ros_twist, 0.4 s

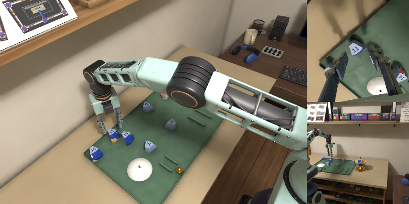R 698 117 84, 0 0 -100, -42 -91 0, 54. Base. Camera 198 425 791, 45 -53 -72, -78 -63 -3

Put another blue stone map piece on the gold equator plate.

twist: {linear: {x: -0.003, y: -0.002, z: -0.021}, angular: {x: 0.00, y: 0.00, z: 0.00}}
gripper: {position: 0.054}
cmd_vel: {linear: {x: 0.000, y: 0.000}, angular: {z: 0.000}}
